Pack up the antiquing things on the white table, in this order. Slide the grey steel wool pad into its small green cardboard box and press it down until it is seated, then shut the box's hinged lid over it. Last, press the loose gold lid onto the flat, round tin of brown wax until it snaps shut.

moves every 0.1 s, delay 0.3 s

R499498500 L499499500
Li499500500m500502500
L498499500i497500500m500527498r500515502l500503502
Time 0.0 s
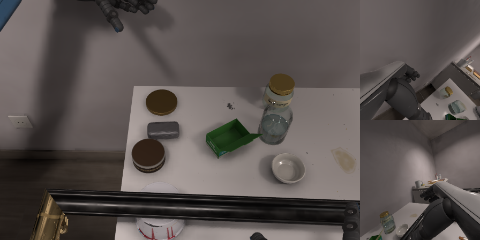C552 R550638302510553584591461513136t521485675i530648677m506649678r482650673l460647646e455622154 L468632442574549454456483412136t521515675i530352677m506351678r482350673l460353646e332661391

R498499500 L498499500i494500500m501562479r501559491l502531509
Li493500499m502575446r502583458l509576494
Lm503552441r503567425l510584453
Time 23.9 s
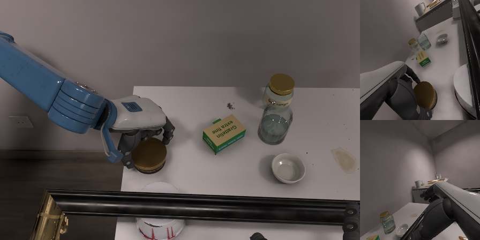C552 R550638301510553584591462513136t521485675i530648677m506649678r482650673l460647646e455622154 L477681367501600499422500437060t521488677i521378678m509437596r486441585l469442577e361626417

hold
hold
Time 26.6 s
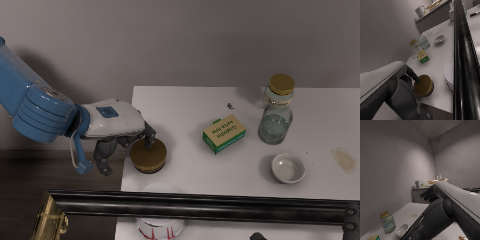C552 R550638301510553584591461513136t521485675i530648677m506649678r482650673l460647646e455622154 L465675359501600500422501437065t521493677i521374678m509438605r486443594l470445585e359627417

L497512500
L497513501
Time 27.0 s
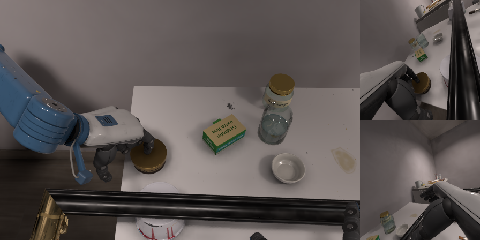C552 R550638301510553584591461513136t521485675i530648677m506649678r482650673l460647646e455622154 L465679358502600501422502437065t521493677i520375678m509438605r486443594l470445585e358630416

hold
hold
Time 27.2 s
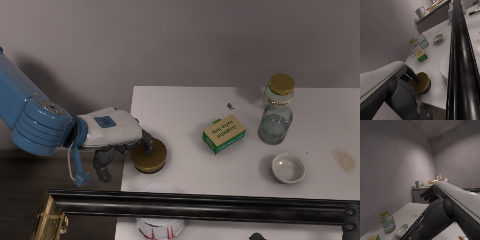C552 R549638301510553584591461513136t521485675i530648677m506649678r482650673l460647646e455622154 L465679358504600502422504437065t521493677i520375678m509438605r486443594l470445585e357630416

L495491504494500503500t500503500i502495500e497494507
L492472507491500501500t501506500i503491500e490488514
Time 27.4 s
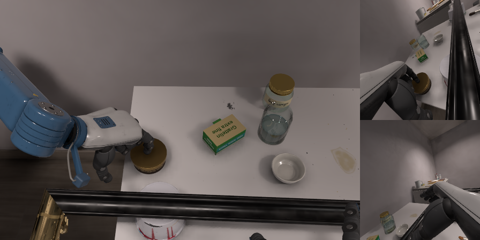C552 R550638301510553584591461513136t521485675i530648677m506649678r482650673l460647646e455622154 L465680358504600503422505437064t521493677i520375678m509438605r486443594l470445585e357630416

L488458509489499496500t501509500i501489500e480488517
L480459506489498493500t500511500i499491500e470493516
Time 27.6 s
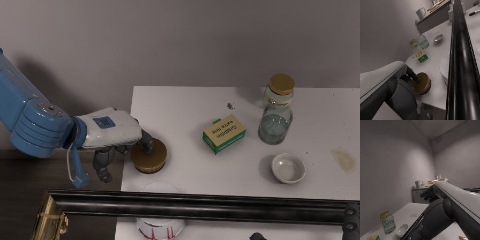C552 R550638301510553584591461513136t521485675i530648677m506649678r482650673l460647646e455622154 L465680358504600503422505437065t521493677i521375678m509438605r486443594l470445585e357630416

L471466506488496491500t500511500i499492500e458499515
L467471506487495490500t500510499i499493499e449501513
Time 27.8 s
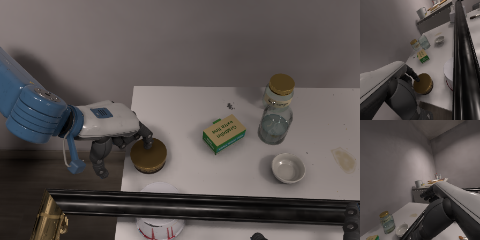C552 R550638302510553584591462513136t521485675i530648677m506649678r482650673l460647646e455623154 L464673359505600496422502437073t521497677i523368678m509438605r486443594l470445585e355629418

L465473508487495489500t500509498i500493498e443501512
L465475507487495489500t500506499e441499510
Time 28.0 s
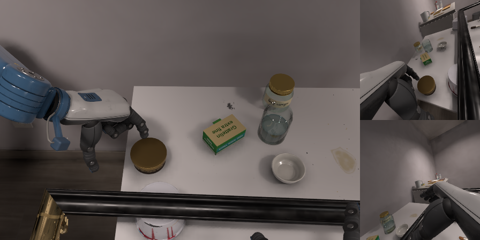C552 R550638302510553584591462513136t521485675i530648677m506649678r482650673l460647646e455622154 L460665360511599489424501435084t521505677i522361678m509438605r486443594l470445585e349627422

L465475508487495489500
L468476507488495489500
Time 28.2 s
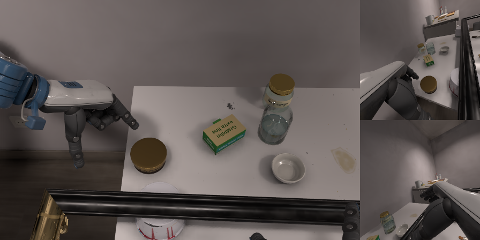C552 R549638301510553584591461513136t521485675i530648677m506649678r482650673l460647646e454622154 L454659361519596481426501433092t521511676i522356678m509438605r486443594l470445585e339627425

L478484505492497493500
hold
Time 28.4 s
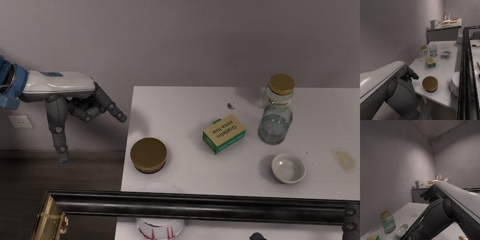C552 R550638302510553584591461513136t521485675i530648677m506649678r482650673l460647646e455622154 L447654362527592473429501430097t521516675i522356678m509438605r486443594l470445585e327627427

hold
hold
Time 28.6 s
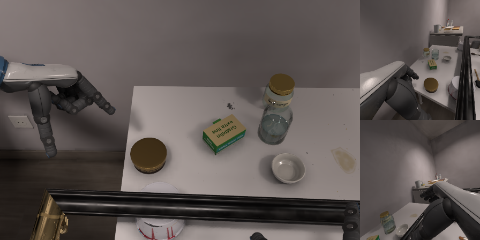C552 R550638302510553584591461513136t521485675i530648677m506649678r482650673l460647646e455622154 L442649364535588467431500427097t521516675i522356678m509438605r486443594l470445585e315626428

hold
hold
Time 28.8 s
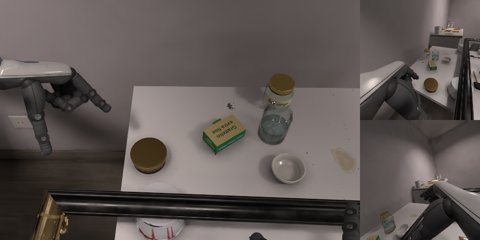C552 R550638301510553584591461513136t521485675i530648677m506649678r482650673l460647646e455622154 L441648364536587466431500427097t521516675i522356678m509438605r486443594l470445585e311626428

L497499501500500499500
hold
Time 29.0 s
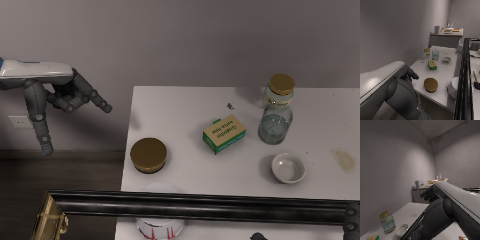C552 R550638302510553584591462513136t521485675i530648677m506649678r482650673l460647646e455622154 L441649364536587466431499427097t521516675i522356678m509438605r486443594l470445585e311626428

L498499501
hold
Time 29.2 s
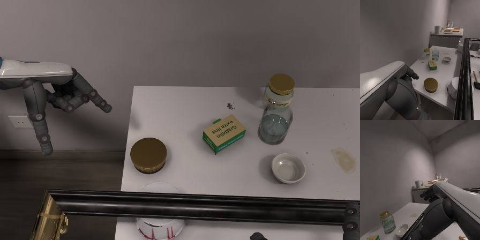C552 R550638302510553584591461513136t521485675i530648677m506649678r482650673l460647646e455622154 L441648364536587466431500427097t521516675i522356678m509438605r486443594l470445585e311626428

hold
hold
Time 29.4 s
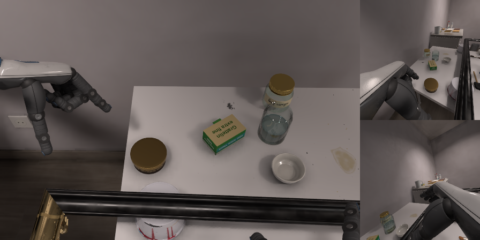C552 R550638302510553584591461513136t521485675i530648677m506649678r482650673l460647646e455622154 L441649364536587466431500427097t521516675i522356678m509438605r486443594l470445585e310626428

hold
hold
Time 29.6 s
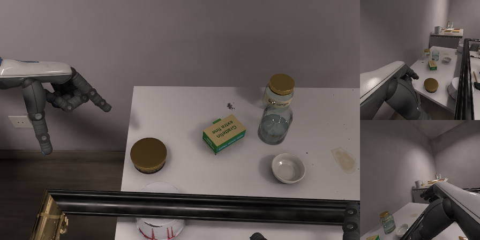C552 R550638301510553584591462513136t521485675i530648677m506649678r482650673l460647646e455622154 L441648364536587466431500427097t521516675i522356678m509438605r486443594l470445585e310626428

hold
hold
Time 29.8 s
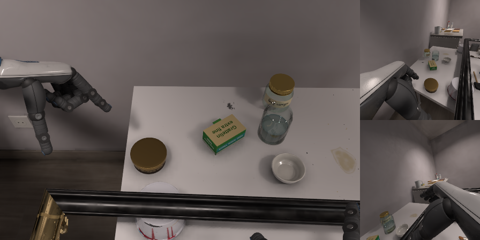C552 R550638301510553584591462513136t521485675i530648677m506649678r482650673l460647646e455622154 L441648364536587466431500427097t521516675i522356678m509438605r486443594l470445585e310626428

hold
hold
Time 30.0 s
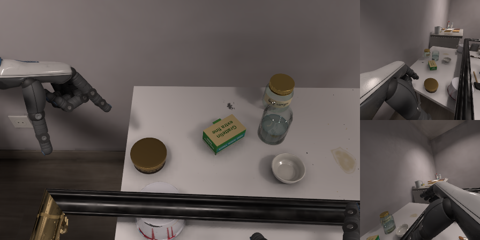C552 R550638301510553584591461513136t521485675i530648677m506649678r482650673l460647646e455622154 L441648364536587466431500427097t521516675i522356678m509438605r486443594l470445585e310626429

done
